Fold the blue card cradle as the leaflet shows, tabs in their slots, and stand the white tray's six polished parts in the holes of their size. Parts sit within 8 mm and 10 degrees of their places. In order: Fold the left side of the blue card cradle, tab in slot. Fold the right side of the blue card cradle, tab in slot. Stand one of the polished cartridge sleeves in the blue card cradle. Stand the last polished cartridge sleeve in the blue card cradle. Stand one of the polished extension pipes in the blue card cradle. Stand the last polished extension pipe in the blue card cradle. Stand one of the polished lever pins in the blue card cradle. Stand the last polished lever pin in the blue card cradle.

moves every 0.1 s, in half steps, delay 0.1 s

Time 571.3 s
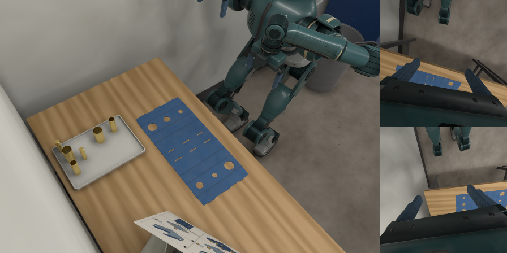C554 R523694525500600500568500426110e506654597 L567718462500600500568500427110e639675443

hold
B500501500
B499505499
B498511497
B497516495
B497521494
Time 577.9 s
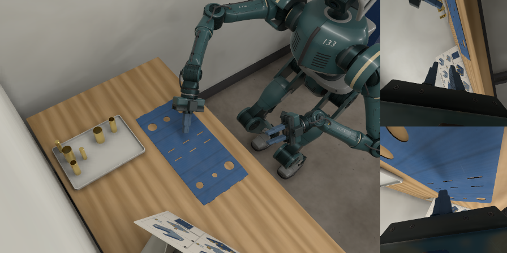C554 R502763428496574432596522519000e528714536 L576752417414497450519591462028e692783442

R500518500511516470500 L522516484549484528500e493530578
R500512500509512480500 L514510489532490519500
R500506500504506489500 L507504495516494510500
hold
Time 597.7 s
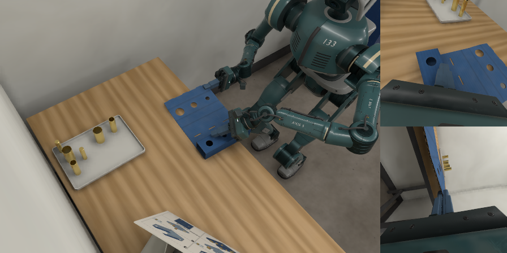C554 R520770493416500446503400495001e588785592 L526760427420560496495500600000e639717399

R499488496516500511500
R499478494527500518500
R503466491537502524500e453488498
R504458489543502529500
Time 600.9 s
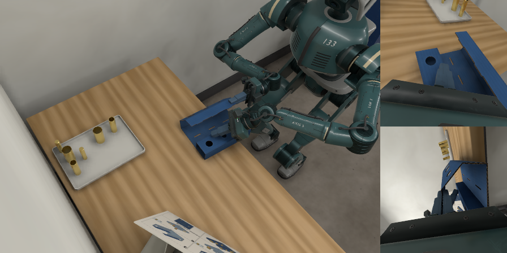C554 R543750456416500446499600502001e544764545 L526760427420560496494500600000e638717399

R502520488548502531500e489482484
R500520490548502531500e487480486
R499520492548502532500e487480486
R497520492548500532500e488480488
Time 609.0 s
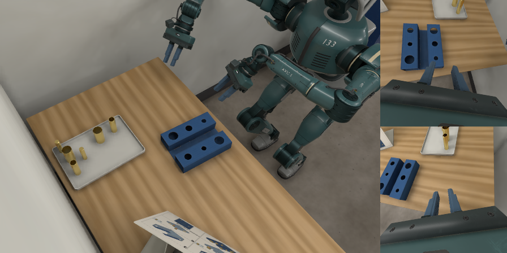C554 R483735491464575444416500554022e530704592 L530735454438576481471501596040e619696414

hold
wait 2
R500502502
hold
hold
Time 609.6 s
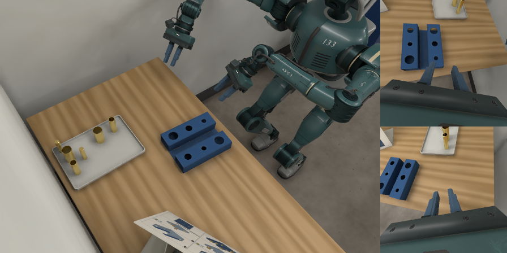C554 R484735492464575444416500554022e530704592 L530735454438576481471501596040e619696414

hold
B501499500
B505496503
B513492506
R498502500 B521486510
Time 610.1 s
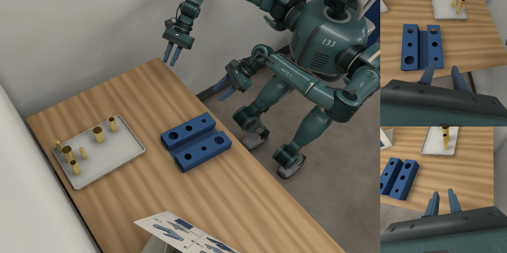C554 R481735490464575444416500554022e527704591 L528735453438576480470501596040e617696414

B529481514
B536476518
B542472521
B547469523
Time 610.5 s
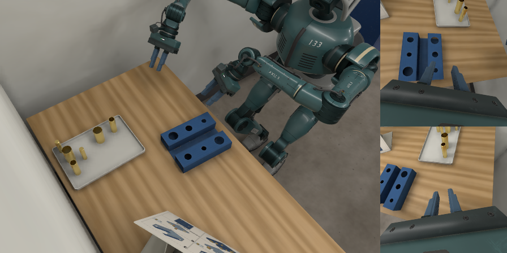C554 R465735481467575442413500550022e506704584 L514735446439576477466501594040e605696411

B551467525
B553466526
B554465527
B554465527
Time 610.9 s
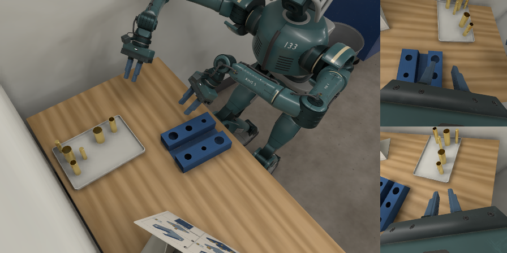C554 R442735465472575440410500543022e475704571 L493735434441576472458501591040e587696406

B553466526
B551467525
L500500500 B547469523
B542473521
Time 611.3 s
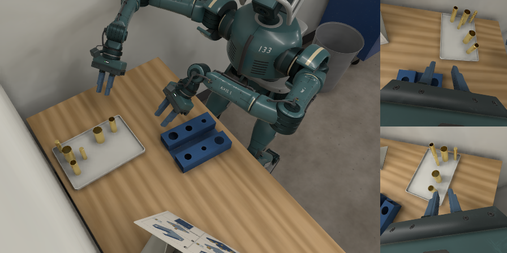C554 R421735447476575438407500536022e446704556 L474735420443576468452501588040e570696400

B536477517
B529481514
B521486511
B513491507
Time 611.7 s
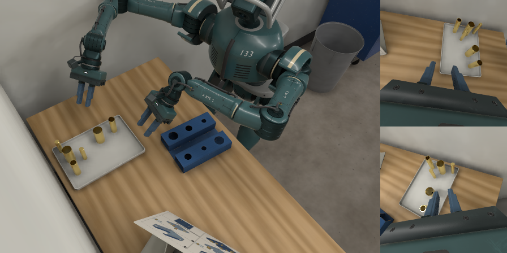C554 R409735436479575437405500531022e429704546 L463735411445576465448501585040e560696396

hold
hold
hold
hold
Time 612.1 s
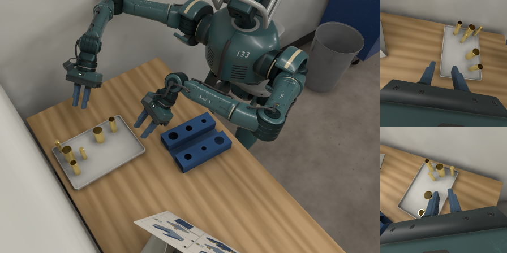C554 R409735435479575437405500531022e428704545 L463735411445576465447501585040e559696396

hold
hold
hold
R496506487502504500526
R491512469506510497500
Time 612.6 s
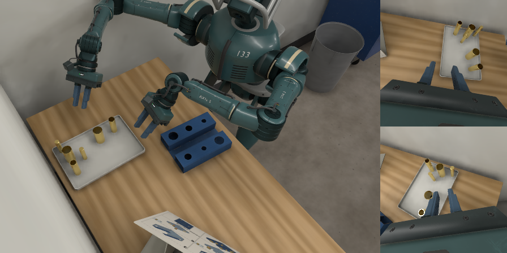C554 R408735435479575437405500531022e427704543 L462735411445576465447501585040e559696396

R485520448507516495500
R478526431509520494500
R474532419513524494500
R474534415513526494500
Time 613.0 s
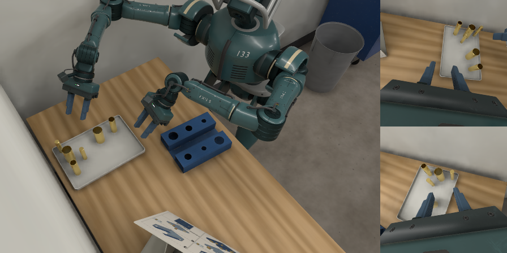C554 R405740423475580445410501543048e427702525 L462735411445576465447501585040e559696396

R476532417513526496500e528492378
R477528425512524496500
R482518440508520497500
R487514462506514497500
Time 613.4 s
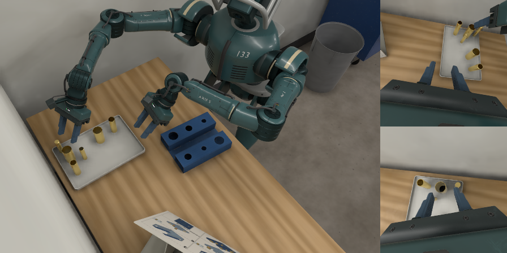C554 R400747406470586458419500558048e434702501 L462735411445576465447501585040e559696396

R493506481
hold
hold
hold
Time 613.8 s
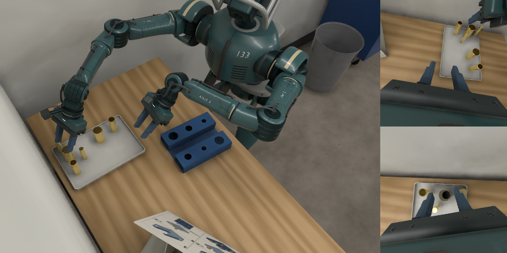C554 R399748402469587461421500562048e436703497 L462735411445576465447501585040e559696396

hold
hold
R498498500
hold
hold
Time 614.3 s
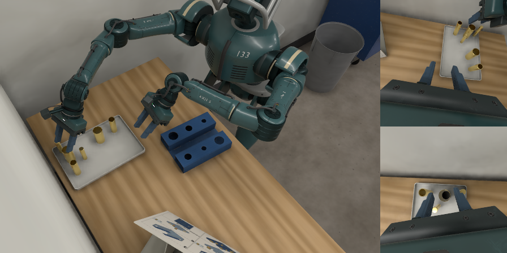C554 R399748402469587461421500562048e436703497 L462735411445576465447501585040e559696396

hold
R504514497
R504528497
R504536499
R500536500
